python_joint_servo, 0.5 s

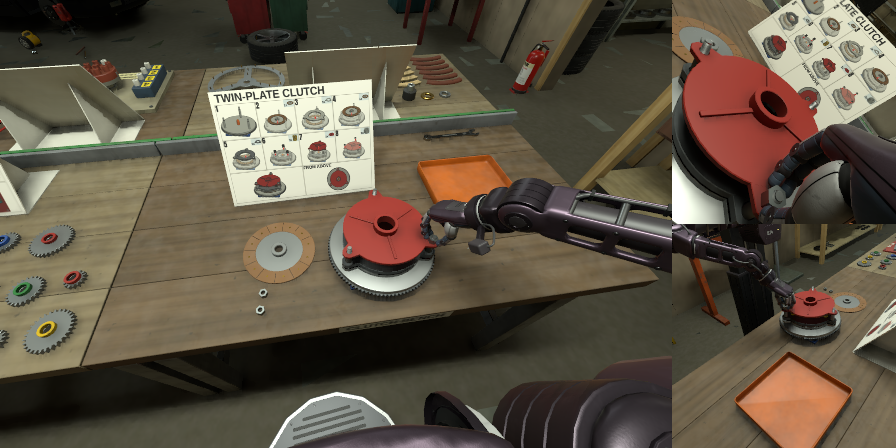R joints 97 89 -118 123 69 -37 15, 401 -299 973, 0 0 -100, 90 43 0, 15, tips 13 25 104, 20 52 105, 6 52 105, -8 34 55, -18 33 50. Torso joints 733. Base. Head -13 52. Camera 123 -21 1448, 60 -14 -79, -23 -97 0
arm.servo_j([1.696, 1.557, -2.055, 2.143, 1.203, -0.639, 0.268])
arm.gripper.move(0.015)
arm.move_thumb(0.013, 0.025, 0.104)
arm.move_index(0.020, 0.052, 0.105)
arm.move_middle(0.006, 0.052, 0.105)
arm.move_ring(-0.008, 0.034, 0.055)
arm.move_little(-0.018, 0.033, 0.050)
torso.move(0.733)
base.move(0.000, 0.000, 0.000)
head.move(-0.231, 0.907)

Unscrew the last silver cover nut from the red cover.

arm.gripper.move(0.000)
arm.move_thumb(0.014, 0.038, 0.100)
arm.move_index(0.018, 0.044, 0.102)
arm.move_middle(0.005, 0.046, 0.102)
arm.move_ring(-0.008, 0.034, 0.051)
arm.move_little(-0.018, 0.033, 0.045)
